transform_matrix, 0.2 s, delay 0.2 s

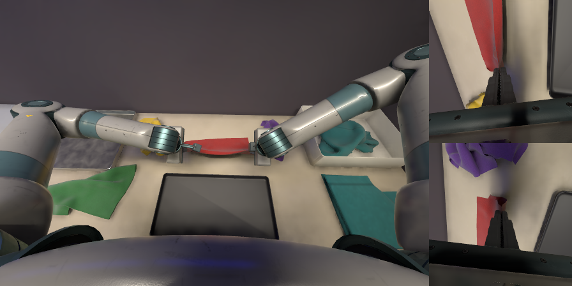R 489 -159 96, 45 -1 -89, -89 0 -45, 2. L 491 150 94, 45 0 -89, -89 1 -45, 2. Base. Camera 127 2 677, 56 2 -82, 3 -100 0
right matrix: -0.007 -0.892 0.452 0.489 -1.000 0.002 -0.010 -0.159 0.008 -0.452 -0.892 0.096; gripper: 0.002
left matrix: -0.004 -0.892 0.453 0.491 -1.000 0.006 0.003 0.150 -0.005 -0.453 -0.892 0.094; gripper: 0.002
base: 0.000 0.000 0.000

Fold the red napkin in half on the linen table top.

right matrix: 0.000 -0.965 0.262 0.551 -1.000 0.000 -0.003 -0.157 0.003 -0.262 -0.965 0.164
left matrix: -0.005 -0.966 0.257 0.553 -1.000 0.005 -0.002 0.150 0.001 -0.257 -0.966 0.163; gripper: 0.001
